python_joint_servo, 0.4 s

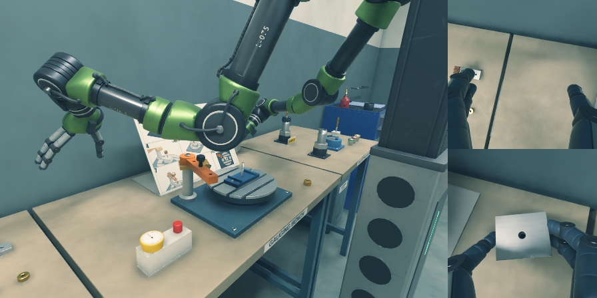R joints 13 25 52 50 -88 28, 667 -212 45, 50 28 -82, 49 -87 0, 64, tips 0 -41 145, 12 40 146, -12 40 147. L joints 45 14 96 41 -106 63, 510 534 181, 37 23 -90, 26 -96 -13, 126, tips 0 75 145, 12 -74 147, -12 -74 147. Torso joints 801. Base. Camera -225 669 427, 70 -64 -31, -66 -75 3
right.servo_j([0.224, 0.442, 0.910, 0.881, -1.539, 0.486])
right.gripper.move(0.064)
right.move_thumb(0.000, -0.041, 0.145)
right.move_index(0.012, 0.040, 0.146)
right.move_middle(-0.012, 0.040, 0.147)
left.servo_j([0.791, 0.253, 1.675, 0.714, -1.843, 1.093])
left.gripper.move(0.126)
left.move_thumb(0.000, 0.075, 0.145)
left.move_index(0.012, -0.074, 0.147)
left.move_middle(-0.012, -0.074, 0.147)
torso.move(0.801)
base.move(0.000, 0.000, 0.000)

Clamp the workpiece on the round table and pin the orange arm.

right.servo_j([0.225, 0.426, 0.967, 0.881, -1.566, 0.517])
right.gripper.move(0.049)
right.move_thumb(0.000, -0.016, 0.140)
right.move_index(0.012, 0.019, 0.143)
right.move_middle(-0.012, 0.019, 0.143)
